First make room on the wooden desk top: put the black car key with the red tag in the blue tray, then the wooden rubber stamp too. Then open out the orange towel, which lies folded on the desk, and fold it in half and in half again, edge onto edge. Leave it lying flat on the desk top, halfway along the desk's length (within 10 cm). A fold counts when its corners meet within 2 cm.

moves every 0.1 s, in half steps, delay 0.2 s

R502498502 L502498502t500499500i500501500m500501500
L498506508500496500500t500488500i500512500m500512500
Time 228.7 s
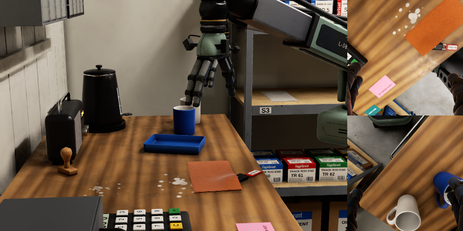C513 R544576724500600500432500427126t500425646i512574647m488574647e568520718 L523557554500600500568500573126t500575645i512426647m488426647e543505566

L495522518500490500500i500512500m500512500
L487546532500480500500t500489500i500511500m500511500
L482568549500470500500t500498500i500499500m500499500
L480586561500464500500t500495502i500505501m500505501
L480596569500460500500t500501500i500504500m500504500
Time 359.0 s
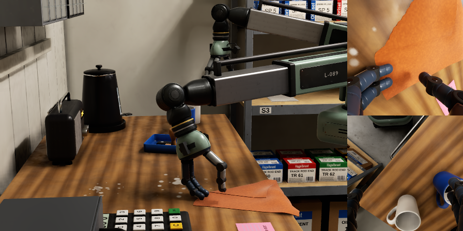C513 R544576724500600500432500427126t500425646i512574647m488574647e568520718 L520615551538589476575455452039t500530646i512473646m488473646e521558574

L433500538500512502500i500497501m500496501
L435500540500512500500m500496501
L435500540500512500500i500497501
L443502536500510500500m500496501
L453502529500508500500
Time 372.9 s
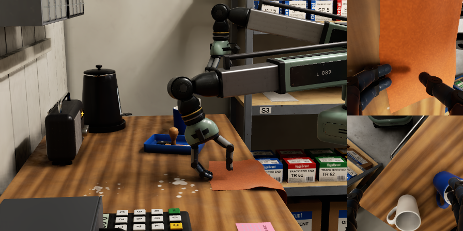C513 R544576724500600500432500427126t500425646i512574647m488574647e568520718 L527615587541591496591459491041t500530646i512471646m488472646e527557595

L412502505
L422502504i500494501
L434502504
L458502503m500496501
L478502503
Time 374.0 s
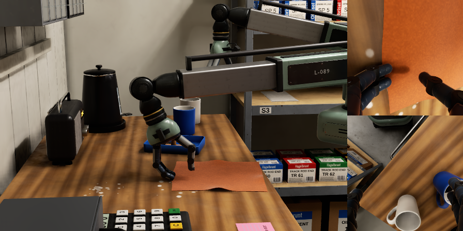C513 R544576724500600500432500427126t500425646i512574647m488574647e568520718 L504615588541591496591459491041t500530646i512472647m488471647e504557595

R463520401490526506500t500510499i500490499m500490499 L547464459523496517500t500515500i500485499m500485499
R460522383488530506500t500507499i500490499m500490499 L564478442531494523500i500499500m500498499
R460524373486532504500t500506500i500490500m500490500 L572492438535494529500i500506501
R464526371484534503500t500506500i500495500m500495500 L574500440533492531500
R468526369484534503500t500507500i500496500m500496500 L572502444531492535500i500503500m500502500
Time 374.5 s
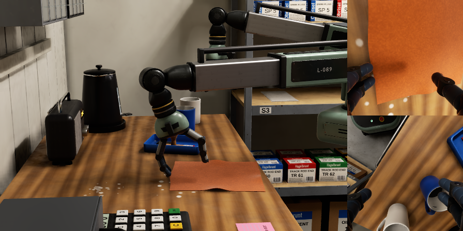C513 R538579709497600495422495437099t500440645i512557647m488557647e564523707 L509609583533594506594468488087t500550646i512445646m488446647e513550586

R474526369484534501500t500499500i500496500m500496500 L568502450527490535500
R480526367484534501500t500508501i500489500m500489500 L563502456523490535500
R484526366482534499500t500503500i500499500m500499500 L551502466519492529500
R488526366482536497500t500509500i500496500m500496500 L539502477513494522500
R492526366482536495500t500499499i500505500m500505500 L522500487
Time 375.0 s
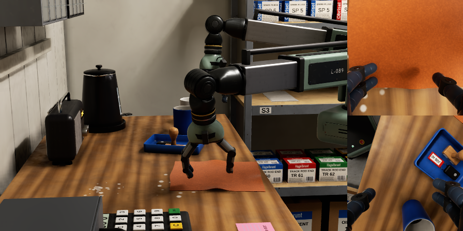C513 R532585680494599486409489459084t500446646i512548647m488548647e560528688 L523609572509595529599494490084t500551646i512450646m488450646e540550566

R496526364482534495500 L510498496502498506500
R502526366482534493500
R506526366482534491500t500499500 L502498502500500500500
R510530370482534491500
R512538376484530491500
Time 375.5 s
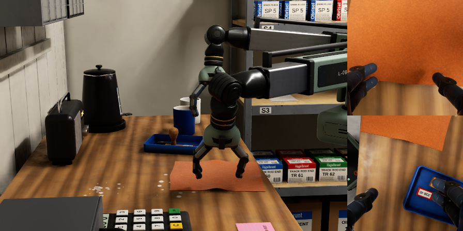C513 R530591651493597476402489485083t500449645i512549647m488549647e559534669 L528610568498594534600505493084t500551646i512450646m488450646e550551561

R513556394486522492500
R509572414490514494500
R506574442
R503562462
R501538482
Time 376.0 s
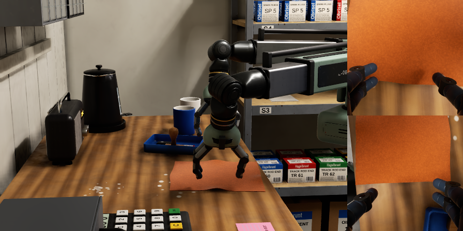C513 R532601626493594467400495506084t500449645i512550647m488550647e560544651 L528610568498594534600504492084t500551646i512450646m488450646e550551561

R502518494
hold
hold
hold
hold
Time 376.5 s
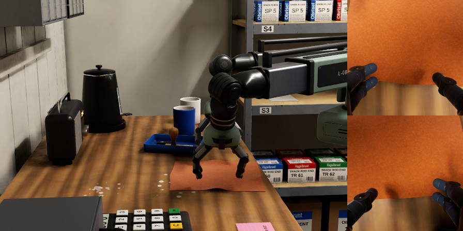C513 R532609620493594466400496507084t500449645i512550647m488550647e561551647 L528610568498594534600504493084t500551646i512450646m488450646e550551561

R500496504
L502500502
hold
hold
L500498500
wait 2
R498512502500502500500 L498512504
R496524500 L494524508
R494534500 L494534508
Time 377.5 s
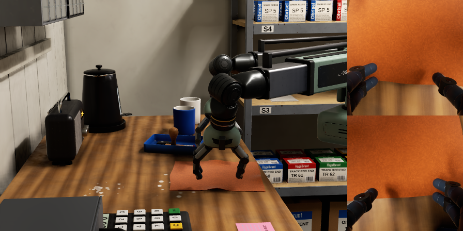C513 R532609621493594466400495507084t500449645i512550647m488550647e561551648 L528610568498594534600504493084t500551646i512450646m488450646e550552561

R496532500 L494530506
R498522502 L498520502
L500510502
hold
hold
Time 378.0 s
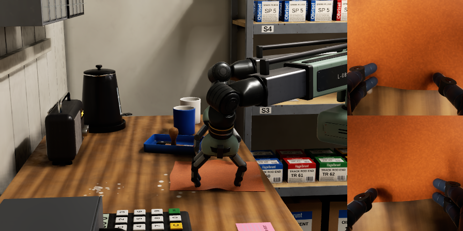C513 R531615620493594466400496508084t500449645i512550647m488550647e560556647 L527616569499594534600504492084t500551646i512450646m488450646e549556562

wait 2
R502500502
L500500502
R502502502
R500504502 L502502502
L502502502
R500504502 L502504502
